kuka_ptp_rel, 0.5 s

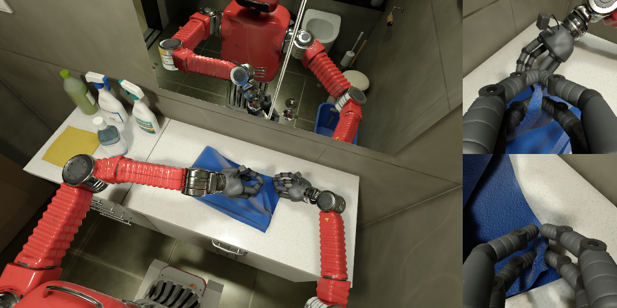R joints 78 55 -60 72 -64 66 -145, 684 -308 42, 36 70 -62, 88 -47 0, 0, tips 18 -8 147, 18 8 147, -18 10 147, -18 -10 147. L joints 106 7 -82 90 -112 50 -53, 583 -223 186, 46 -69 -56, -83 -56 0, 0, tips 18 4 147, 18 -6 148, -18 -9 148, -18 7 148. Torso joints 314. Camera 257 -206 922, 48 11 -87, 32 -95 5

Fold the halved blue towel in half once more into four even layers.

R: PTP_REL {A1 0.52, A2 -0.85, A3 0.08, A4 -1.93, A5 0.02, A6 0.84, A7 -0.83}
R: GRIP(9.8)
R: SET_thumb({thumb_x 0.0, thumb_y -4.7, thumb_z 0.1})
R: SET_index({index_x 0.0, index_y 5.0, index_z -0.3})
R: SET_middle({middle_x 0.0, middle_y 6.1, middle_z -0.8})
R: SET_ring({ring_x 0.0, ring_y -5.9, ring_z -0.7})
